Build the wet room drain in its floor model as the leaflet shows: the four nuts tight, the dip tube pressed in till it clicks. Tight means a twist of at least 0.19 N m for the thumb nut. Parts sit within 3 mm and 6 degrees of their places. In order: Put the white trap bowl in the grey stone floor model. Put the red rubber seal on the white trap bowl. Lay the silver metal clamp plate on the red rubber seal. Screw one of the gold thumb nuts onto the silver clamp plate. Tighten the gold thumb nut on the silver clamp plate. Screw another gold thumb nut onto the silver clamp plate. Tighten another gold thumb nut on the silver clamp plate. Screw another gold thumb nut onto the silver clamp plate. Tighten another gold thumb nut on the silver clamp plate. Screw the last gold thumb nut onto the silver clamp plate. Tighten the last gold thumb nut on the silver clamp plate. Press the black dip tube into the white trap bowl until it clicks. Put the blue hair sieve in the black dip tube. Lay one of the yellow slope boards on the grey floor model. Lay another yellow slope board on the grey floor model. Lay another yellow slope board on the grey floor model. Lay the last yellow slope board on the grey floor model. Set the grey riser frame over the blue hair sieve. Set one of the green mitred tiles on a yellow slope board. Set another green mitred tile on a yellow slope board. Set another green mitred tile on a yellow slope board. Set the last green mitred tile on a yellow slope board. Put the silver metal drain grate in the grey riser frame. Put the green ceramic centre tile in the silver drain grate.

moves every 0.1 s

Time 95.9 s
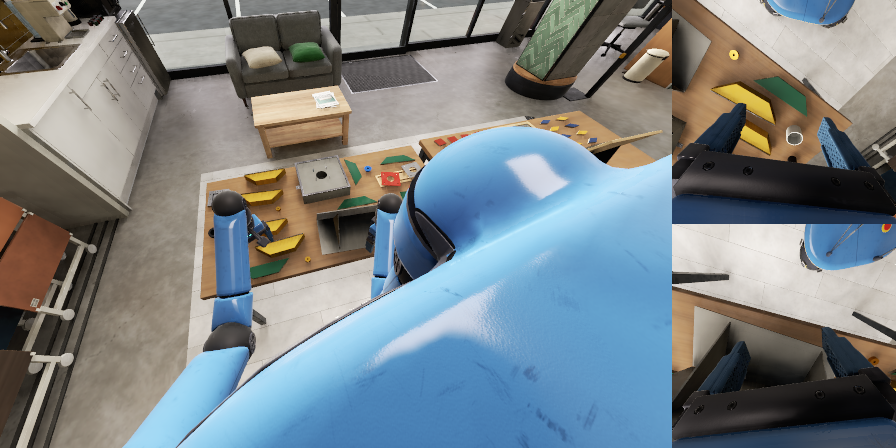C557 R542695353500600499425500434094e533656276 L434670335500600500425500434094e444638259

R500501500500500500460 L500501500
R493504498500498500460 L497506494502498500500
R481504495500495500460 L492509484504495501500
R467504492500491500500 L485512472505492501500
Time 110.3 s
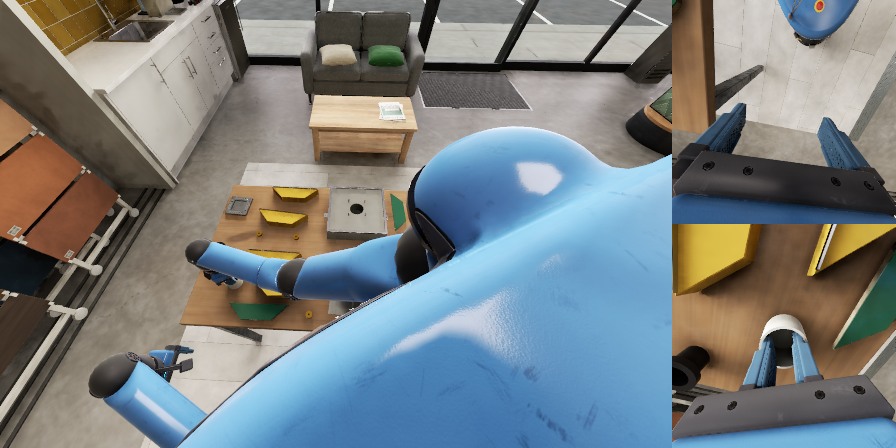C557 R403707320501600500546500411024e477635295 L389697247500600500499500400094e454656204

R500492499
R500485499
R500482500
R500483500
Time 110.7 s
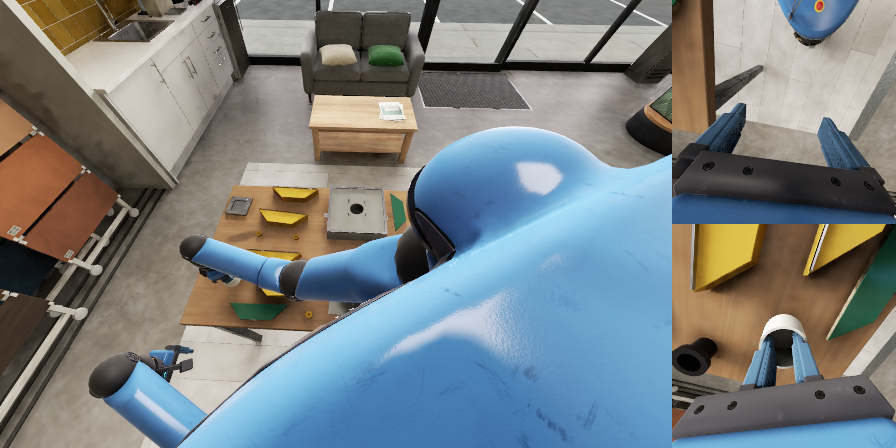C557 R403700320500600500546500411024e479636295 L389697247500600500499500400094e454656204

R500488500
R500495500
hold
hold
R500503500
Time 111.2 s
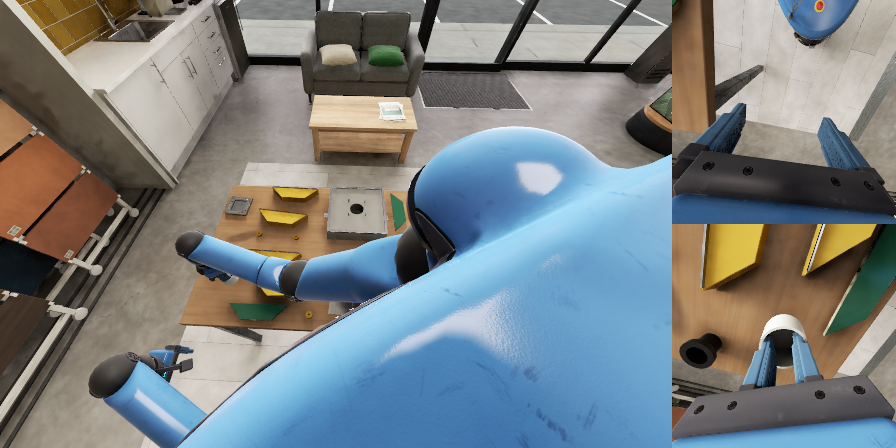C557 R403695320501600500546500411025e479636295 L389697247500600500499500400094e454656204

R500500500e500496500 L500500500e500496500
R500493500e500489500 L500493500e500489500
R500486500e500482500 L500486500e500482500
R500480500e500479500 L501480500e500479500
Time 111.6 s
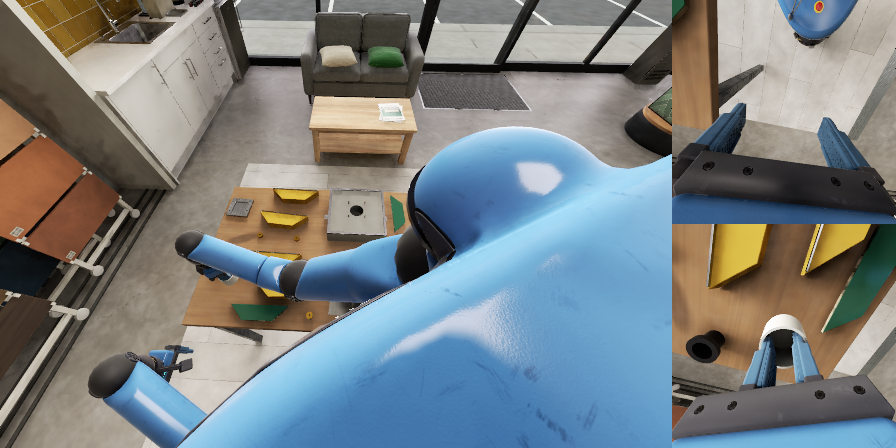C557 R403695320501600500546500411025e479634295 L389697247500600500499500400094e454655204

R500477500e500479500 L501478499e499479501
R500480500e500480500 L500480499e499480500
R500484500e500480500 L500483500e500480500
R500485500e500480500 L500485501e500480500
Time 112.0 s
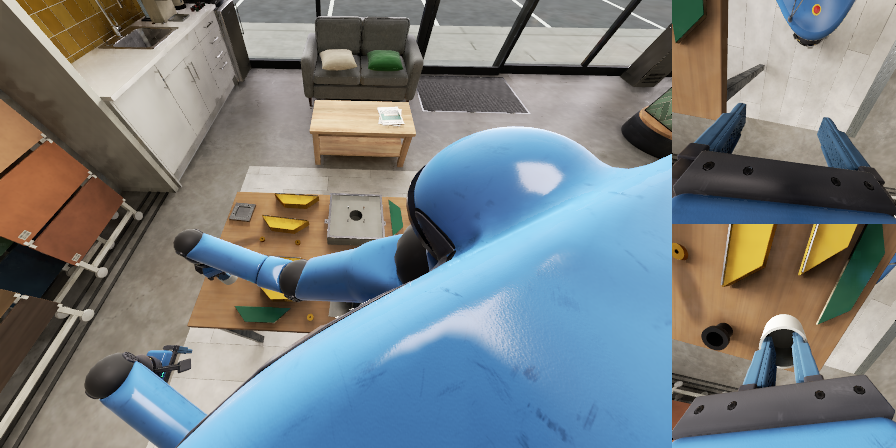C557 R403693320500600500546500411025e478634295 L389695247500600500499500400094e454655204

R500484500e500480500 L500485500e500480500
R501488500e500480500 L500488500e501480500
R501495500e500486500 L500496500e501485499
hold
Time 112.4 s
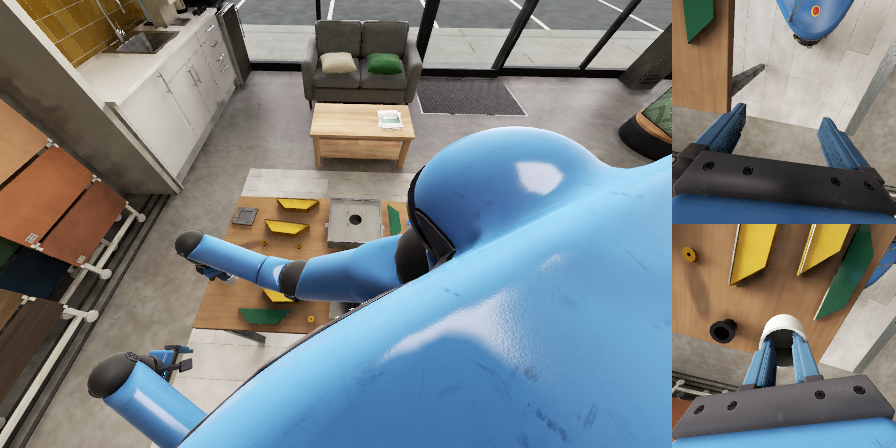C557 R403695320501600500546500411025e478636295 L389697248500600500499500400094e454656204

hold
hold
hold
hold
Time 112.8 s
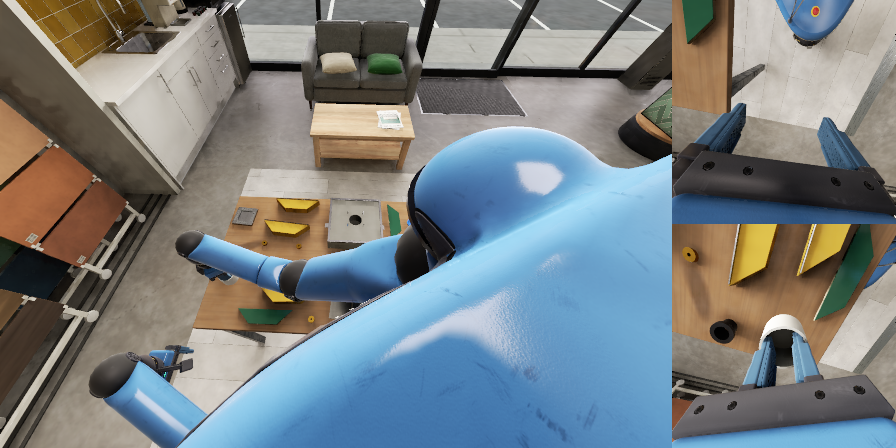C557 R403695320501600500546500411025e479636295 L389697247500600500499500400094e454656204

R512504506500504500500
R524505514500507500500
R536507523500510500500
R545508528500512500500 L501503500
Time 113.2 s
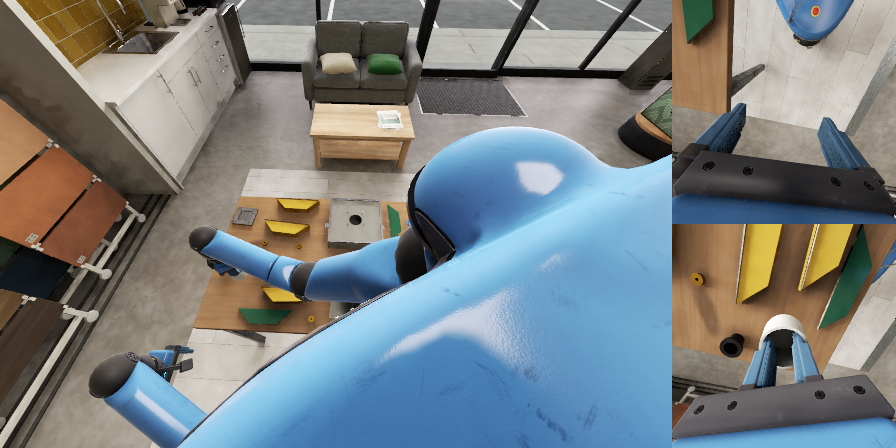C557 R412696326500600500537500407024e486641296 L389697248500600500499500400094e454656204

R549509531500513500500
R549508531500514500500
R550508531500514500500
R550509531500514499500
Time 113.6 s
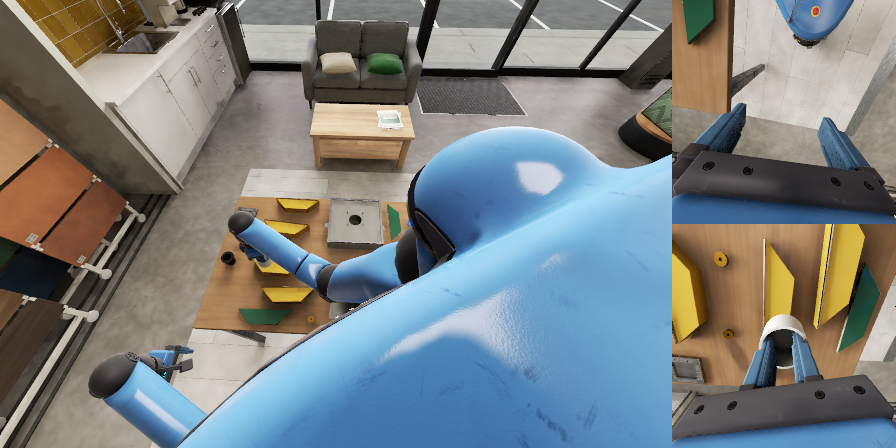C557 R434698340499600499517500401025e501648297 L389697247500600500499500400094e454656204

R550509531500514499500
R549508531501513500500
R549508532501513500500
R550508532500514499500
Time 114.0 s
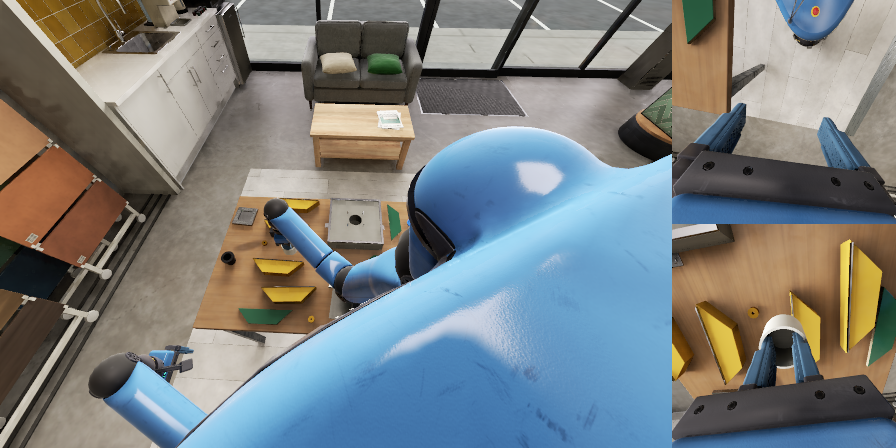C557 R457700354499600500496500400025e513651297 L389697247500600500499500400094e454656204

R550508532500514499500
R549508532500514499500
R549508533501514499500
R550508533501514500500
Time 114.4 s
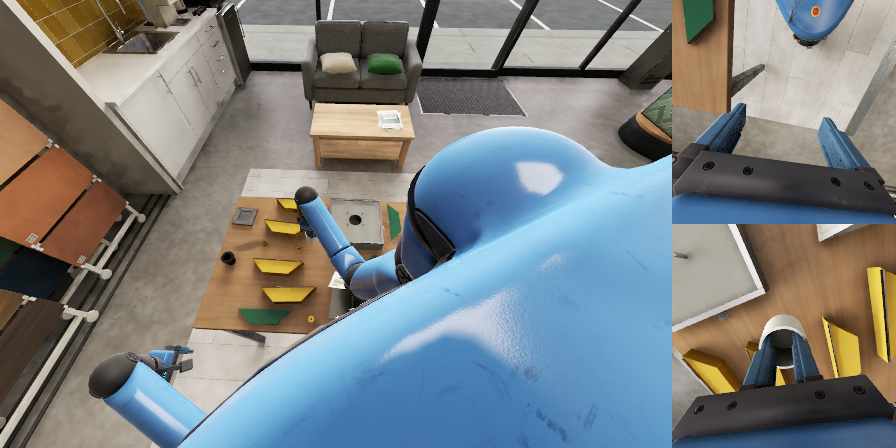C557 R479702368500600500474500403025e519652300 L389697247500600500499500400094e454656204

R550508533500514500500
R549507533500514499500
R549507532501513499500
R549507532501513500500
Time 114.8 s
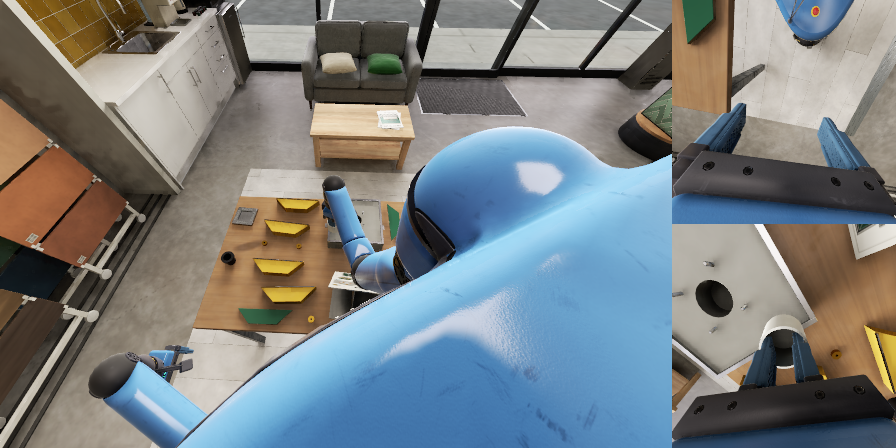C557 R498704381500600499457499410025e524650306 L389697247500600500499500400094e454656204

R546507530500513500500
R542507528500512499500
R534507522500510499500
R525507516501507499500
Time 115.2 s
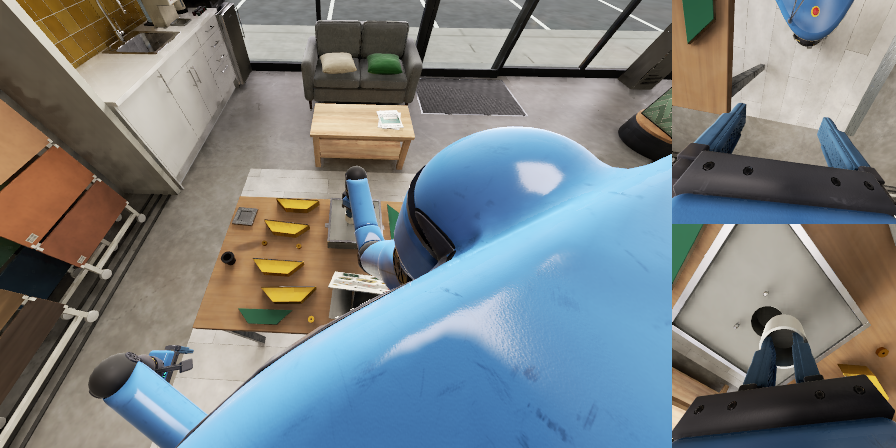C557 R519706395499600499439499421025e528647315 L389697247500600500499500400094e454656204

R514511509501504499500
R506515504500502500500
R502518501
R500518500
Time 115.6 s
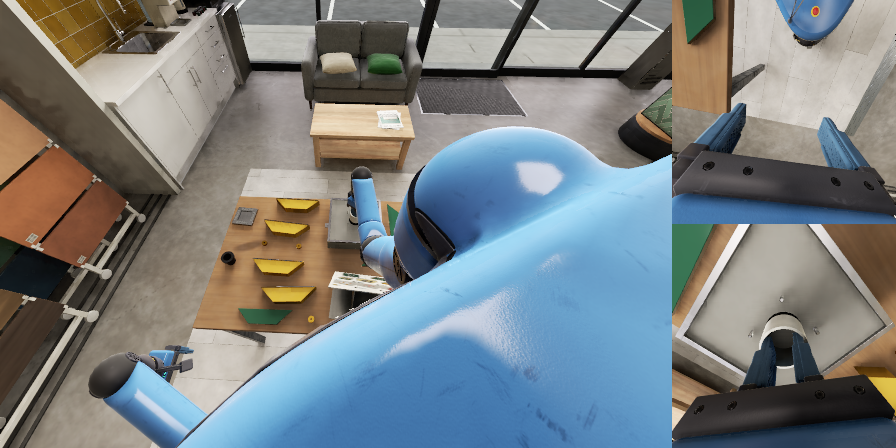C557 R524710397500600499436499423025e530646318 L389697247500600500499500400094e454656204

R500513500
hold
hold
hold
hold
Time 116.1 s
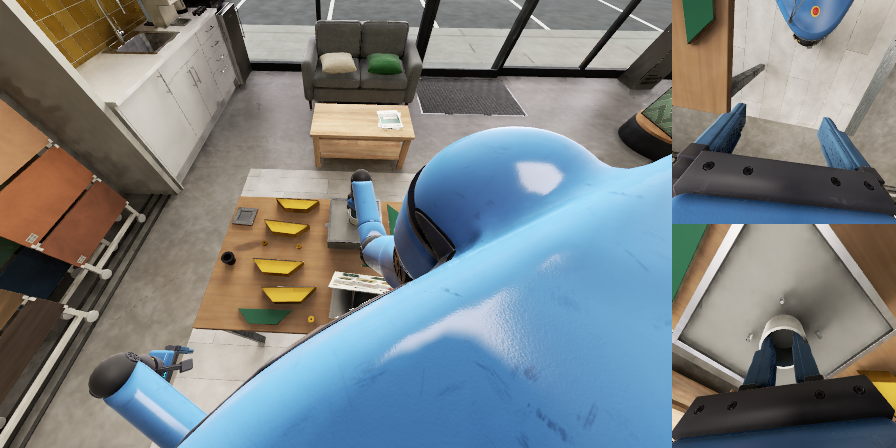C557 R524713397500600499436499423025e530646318 L389697247500600500499500400094e454656204

hold
R499503501
R498502501
hold
hold
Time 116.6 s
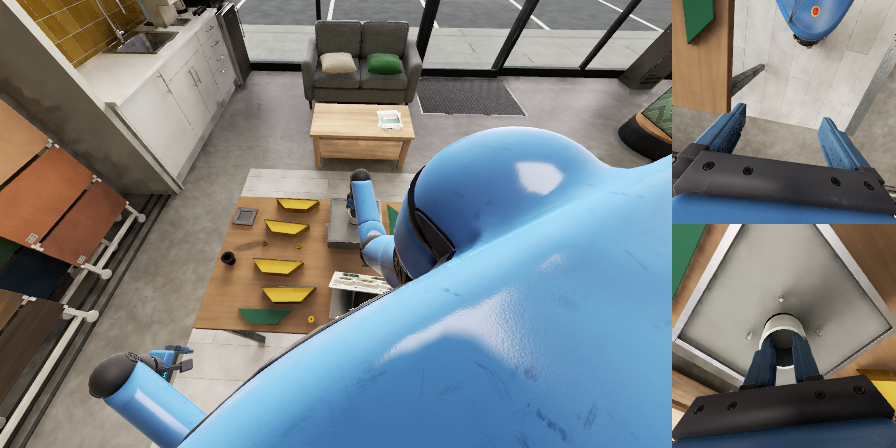C557 R523712398500600499436499423025e529645318 L389697247500600500499500400094e454656204

hold
R500508501501500499500
R500513501
R500518500
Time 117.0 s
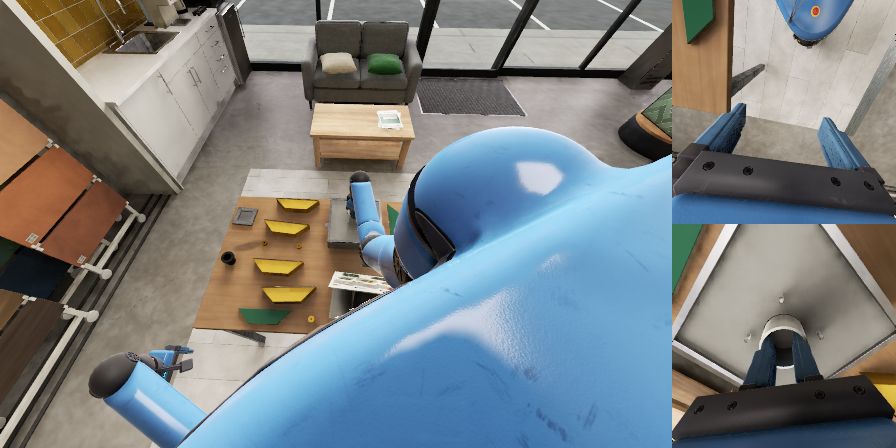C557 R523715398501600500436501423025e529645319 L389697247500600500499500400094e454656204

R501520500
R501521500
R500520500
R500519500
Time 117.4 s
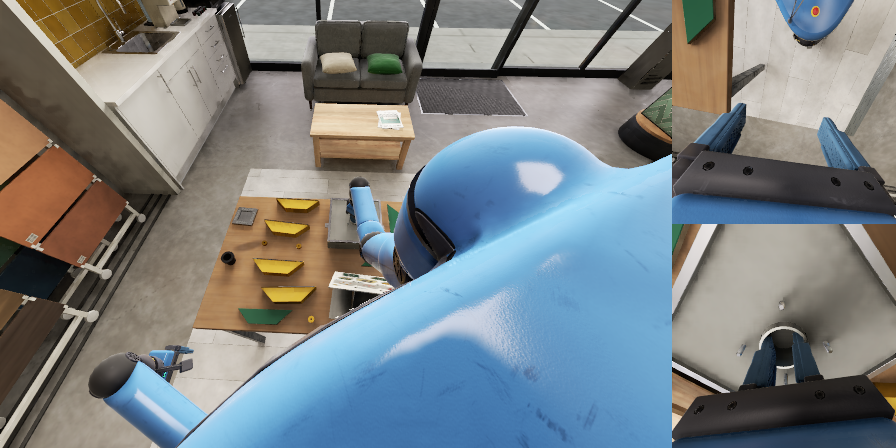C557 R523723398501600500436501423025e529644320 L389697247500600500499500400094e454656204

R500516500
R500511500
R500506500500500500500
hold
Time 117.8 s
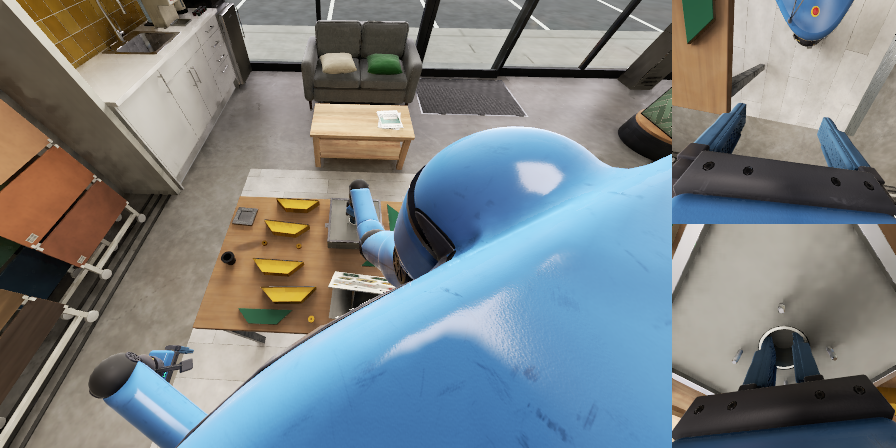C557 R523725398501600500436500423025e529644322 L389697247500600500499500400094e454656204

hold
R500505499500500500490
R500505499500500500490
R500505499500500500490
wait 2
R500504500500500500494
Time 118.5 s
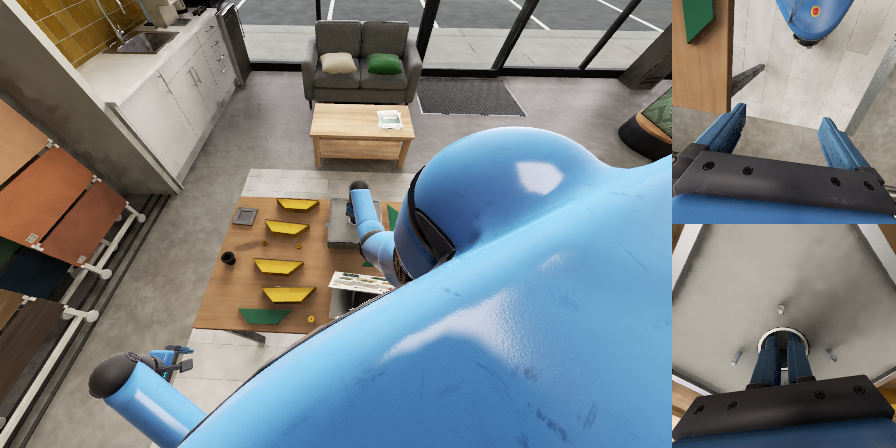C557 R523726398500600500436500423015e529644322 L389697247500600500499500400094e454656204

hold
hold
hold
hold
